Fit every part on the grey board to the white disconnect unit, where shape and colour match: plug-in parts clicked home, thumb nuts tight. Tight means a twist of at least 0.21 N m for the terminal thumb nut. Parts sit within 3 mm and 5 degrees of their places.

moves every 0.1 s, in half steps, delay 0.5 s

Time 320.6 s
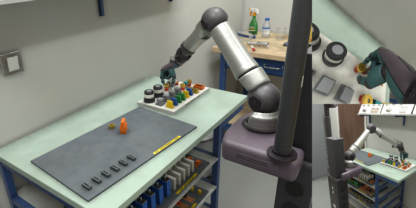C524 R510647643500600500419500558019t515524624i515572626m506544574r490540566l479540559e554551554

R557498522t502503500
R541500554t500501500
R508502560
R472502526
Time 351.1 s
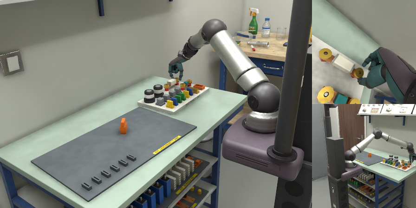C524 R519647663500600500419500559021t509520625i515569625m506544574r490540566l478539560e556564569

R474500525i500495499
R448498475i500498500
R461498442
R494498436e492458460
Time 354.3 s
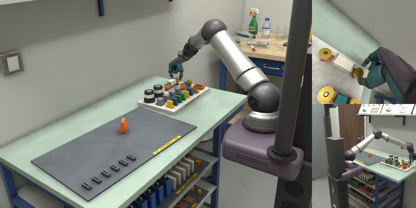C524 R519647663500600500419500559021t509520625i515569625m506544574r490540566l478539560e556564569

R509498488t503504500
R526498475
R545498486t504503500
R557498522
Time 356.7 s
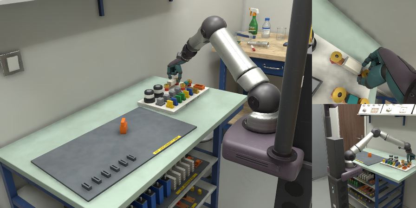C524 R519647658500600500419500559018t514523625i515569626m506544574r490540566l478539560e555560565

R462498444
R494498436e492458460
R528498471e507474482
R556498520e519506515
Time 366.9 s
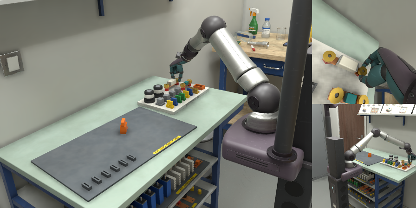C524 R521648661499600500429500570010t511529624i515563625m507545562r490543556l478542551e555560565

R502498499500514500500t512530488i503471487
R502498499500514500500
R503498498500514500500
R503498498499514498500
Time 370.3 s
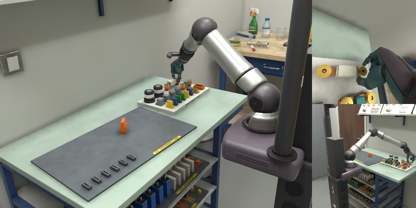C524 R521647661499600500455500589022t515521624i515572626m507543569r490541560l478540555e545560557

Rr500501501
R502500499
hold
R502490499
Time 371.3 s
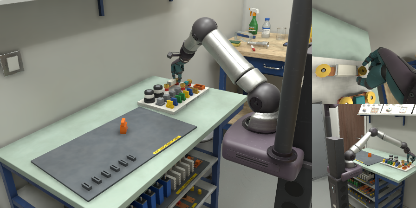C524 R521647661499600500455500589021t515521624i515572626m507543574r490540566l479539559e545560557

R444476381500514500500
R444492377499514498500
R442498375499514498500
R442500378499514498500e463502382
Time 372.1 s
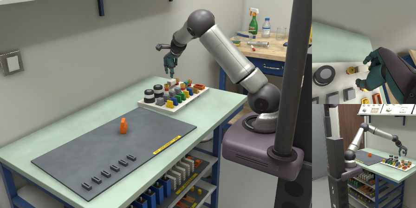C524 R509632637499600500466499594031t515515624i515579626m507543574r490540566l479539559e538549531

R442500378500514500500
R442500378500514500500
R443498380499514498500
R443498380499514498500e495552395
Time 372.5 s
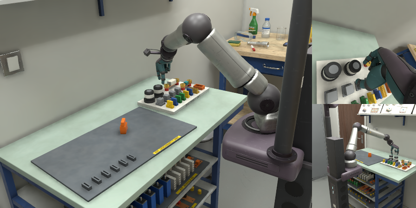C524 R498632615499600500474499597031t515515624i515579626m507543574r490540566l479539559e532550509

R443500380499514498500e500556402
R444500377500514500500e505556408
R444500377500512500500e510552417
R442498378500512500500e510552427
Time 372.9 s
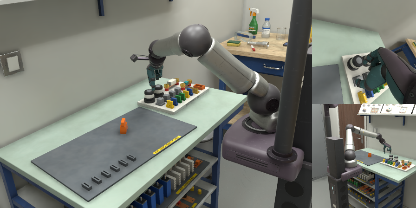C524 R488632593499600501482499598031t515515624i515579626m507543574r490540566l479539559e529555488

R443500380499514498500e509550440
R445506386497514500500e507548450
R453512395497512500500
R461522414498510501500
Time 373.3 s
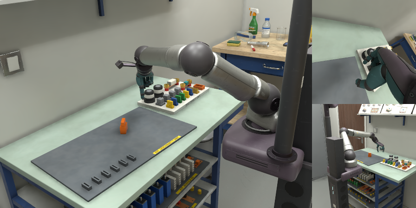C524 R477632571500600501491499600031t515515624i515579626m507543574r490540566l479539559e529565470

R471532436500508500500
R482532461
R494520482
hold
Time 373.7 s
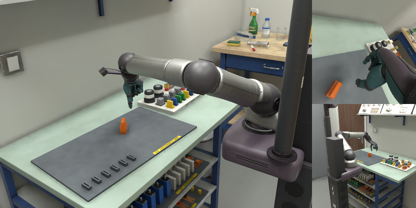C524 R466632550500600501499499600031t515515624i515579626m507543574r490540566l479539559e531574458

hold
hold
hold
hold
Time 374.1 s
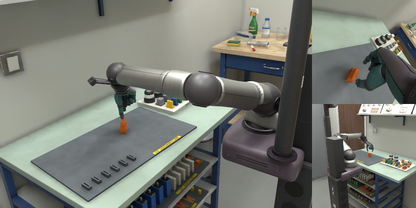C524 R460637537500600501505499600031t515515624i515579626m507543574r490540566l479539559e531580453

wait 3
R501508502
R501518502
R501528502
R503532500498502501500
R503532500
R503528500
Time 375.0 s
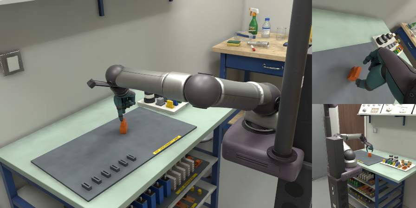C524 R460638536500600501505499600031t515515624i515579626m507543574r490540566l479539559e531580453

R503518500500500500500
hold
hold
Rt500507500i500495500
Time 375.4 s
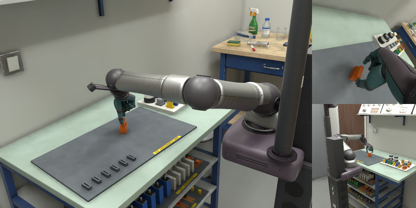C524 R460642536500600500505500600031t515515624i515579626m507543574r490540566l479539559e530582452

hold
Rt500506500i500494500
Rt500505500i500494500
Rt500501500i500498500
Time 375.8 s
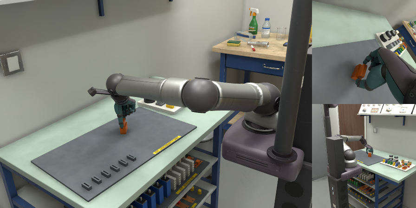C524 R460646536500600500506500600031t515515624i515579626m507543574r490540566l479539559e529584452

Rt501506499i501493499m500500499r500500499
Rt501511497i502488497m500500497r500500497l500500498
Rt501514496i502485496l501500497
Rt501514497m500500497r500500497
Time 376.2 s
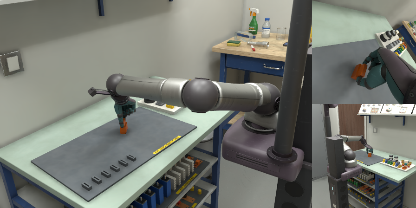C524 R460646536500600500506500600022t515521625i515574626m507543574r490540566l479539559e529584452

Rt501516497i501486497m500500497r500500497l501501497
Rm500500497r500500497
Rm500500497r500500497l500500498
Rt501515497m500500497r500500497l500500498
hold
R504496502i502485497m500500497r499501498l500501498
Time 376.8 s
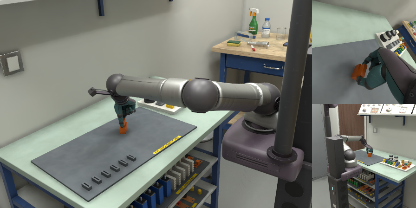C524 R460646536500600500506500600021t515522624i516571625m507543570r490540562l479539556e529584452

R504480502500498500500
R505458504500496500500e506486501
R514438512500490500500m500501499r500502499l500501499
R525426526500486500500
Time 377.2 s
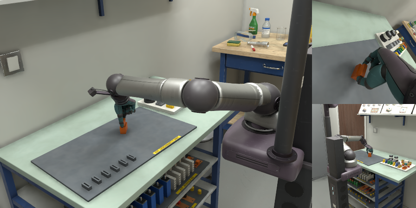C524 R460646536500600500506500600020t515522624i515572625m507543566r491540558l479540553e529584452

R546426550500482500500
R561432569500478500500
R574450587500476500500
R581468592500476500500e526428538
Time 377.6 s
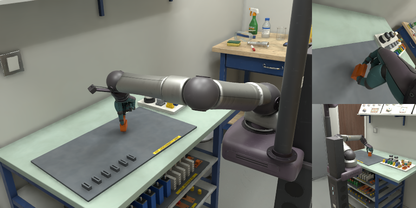C524 R460642536500600500504500600020t515522624i515572625m507543564r490541557l479541552e530582452

R584486597500476500500e524430547
R587494597501476502500e525426559
R588498599501476502500e529420574
R588498599501476502500e533418586
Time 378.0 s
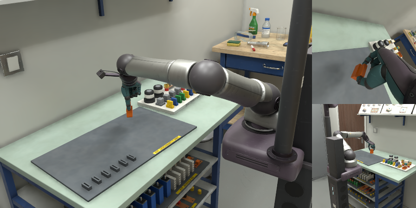C524 R468630546500600500492500600021t515522624i515572625m507544563r490542556l478541551e534572455

R585498598500476500500
R585498598500476500500
R585498598500474500500
R587498597501474502500
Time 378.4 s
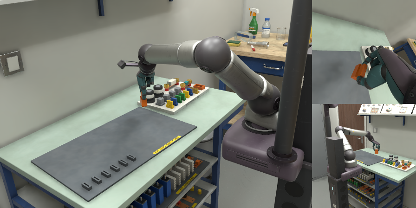C524 R482627563500600500477501597021t515522624i515572625m507544563r490542556l478541551e539558463

R587498597501474502500
R587496597503476500500
R585496598503476500500e553476605
R587496600502476499500e540488598
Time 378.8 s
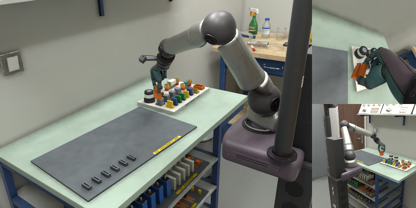C524 R497627581500600499463501593021t515522624i515572625m507544563r490542556l478541551e545543481

R587496600500476500500e529498594
R588496599501476502500e521506590
R588498599501474502500
R588498599501474502500
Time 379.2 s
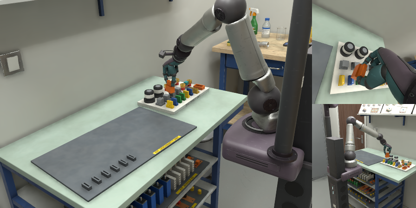C524 R512628598500600500449501586021t515522624i515572625m507544563r490542556l478541551e557532503

R585500598500474500500
R585504594500476500500
R577514584500478500500
R566524573501482502500
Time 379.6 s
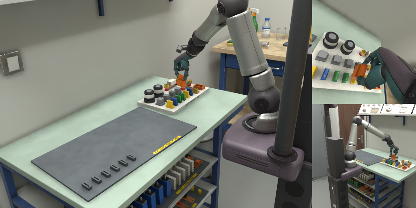C524 R527627616500600500436500577021t515522624i515572625m507544563r490542556l478541551e563531520

R549534553501484502500e505538572
R533536533501488502500
R517526515
R506512505
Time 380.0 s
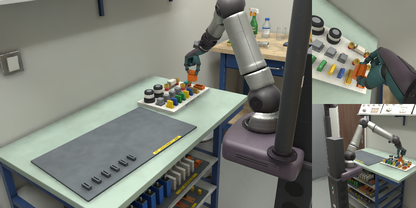C524 R542628633501600500425501566021t515522624i515572625m507544563r490542556l478541551e564536537

hold
hold
hold
hold
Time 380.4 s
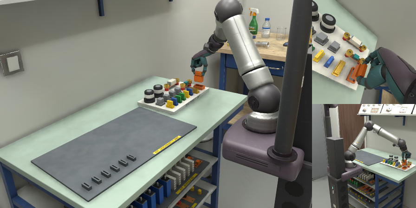C524 R550634643500600500419500559021t515522624i515572625m507544563r490542556l478541551e565542550

hold
R499498496
hold
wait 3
R503510498
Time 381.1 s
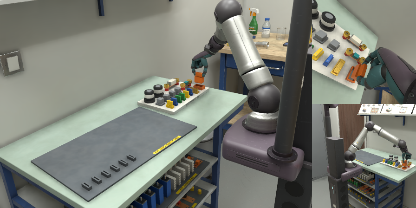C524 R550635643500600500419500558021t515522624i515572625m507544563r490542556l478541551e566543552

R503522498
R503524500
R502518503
R501512504
R500510503
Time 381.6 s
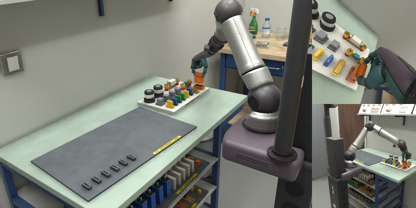C524 R550635643500600500419500558021t515522624i515572625m507544563r490542556l478541551e566543552

R500508500
R500506497
hold
hold
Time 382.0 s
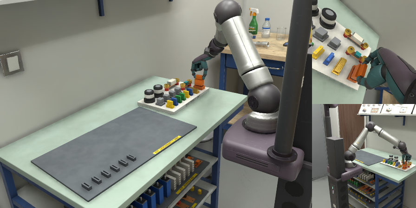C524 R550639643500600500419500558021t515522624i515572625m507544563r490542556l478541551e566544553

hold
R502508499t501519495i502482495m500501500
R503518498t502530490i504471490
R503522498t503536486i505465486
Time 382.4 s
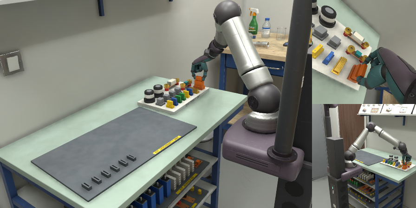C524 R550641644500600500419500558021t515522624i515572625m507544563r490542556l478541551e565545555

R505518496t503536486i505464486
R504514495r500501500
R502516493t503535487
R502520493
R504524492
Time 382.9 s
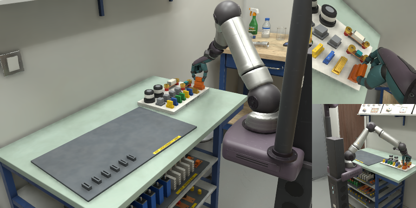C524 R550642644500600500419500558021t515523624i515572625m507545563r490542556l478541551e565546555

hold
hold
hold
R499514496
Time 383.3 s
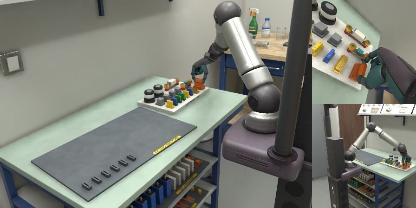C524 R551644644500600501419499559020t516524624i518572626m507545563r490543556l478541551e566546556

R498506497t502527491i501471490
R496506498t501509498i500490498
Rt500499500i501501500
R499506498t501498500i502504500
Rt500497500i501506500
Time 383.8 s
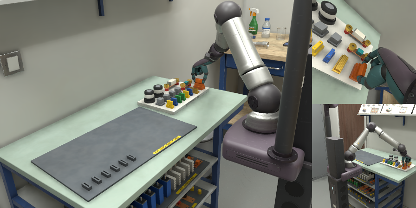C524 R551644644499600501419499559019t516524624i518572626m507545563r490543556l478541551e566546556

Rt500494500i499506500m500499505r500498503l500500503
Rt500494500i498502500m500500506r500499503l500499503
Rt500496500i498499500m500500506r500498506l501498506
R503494498t500500501i498498500m500500505r500499505
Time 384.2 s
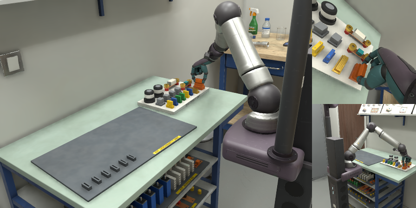C524 R550644644500600501419500559022t515522624i517573625m507545563r490543556l478541551e566546556

R502480499t500501500m500499505r500500504l500500503
R502462499r500500502l500500502
R500440497t500501500r500500502
R504424495e497480470
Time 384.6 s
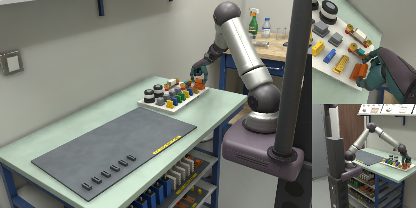C524 R550645644500600500419500558031t515516624i517579625m507544567r490542559l478541553e566547556

R514410489l500500501
R527404479r500499501
R550410464
R568424450
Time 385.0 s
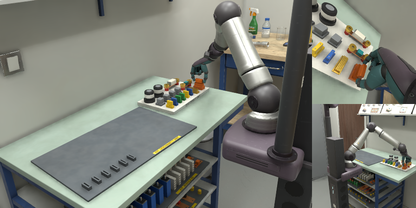C524 R550642644500600500419500558030t515516624i515577625m507544574r490541564l478540558e566546555

R582448440
R587468436
R583486437
R575494443
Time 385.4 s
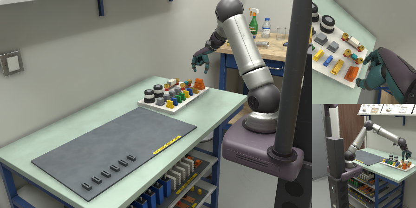C524 R552628642500600500419500558029t515516624i515577625m507544574r490541566l478539559e567541549

R560498454
R549500465
R529500478
R514500489
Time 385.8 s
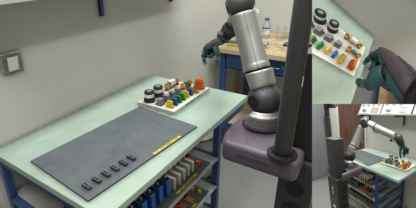C524 R565617633500600501419499559029t515516624i515577625m507544574r490540566l478539560e574534539

hold
hold
hold
hold
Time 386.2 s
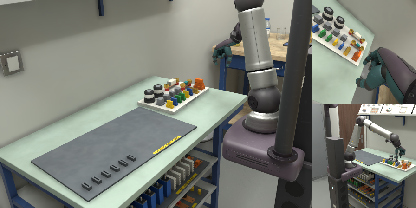C524 R577616624500600501419499559029t515516624i515577625m507544574r490540566l478539560e579530533

hold
hold
hold
hold
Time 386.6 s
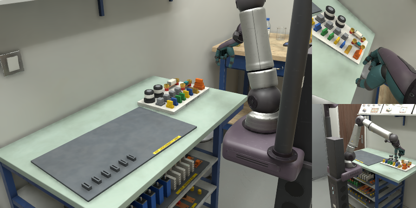C524 R579616623500600500419500558029t515516624i515577625m507544574r490540566l478539560e580530532

hold
hold
hold
hold
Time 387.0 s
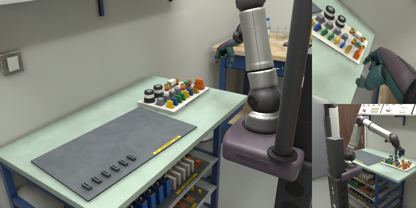C524 R578616623500600500419500558029t515516624i515577625m507544574r490540566l478539560e580530532

hold
hold
hold
hold
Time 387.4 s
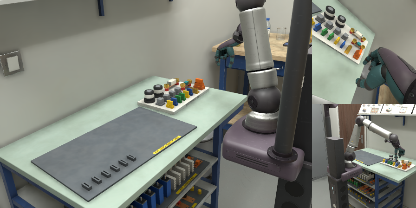C524 R578616623500600500419500558029t515516624i515577625m507544574r490540566l478539560e580530532

done
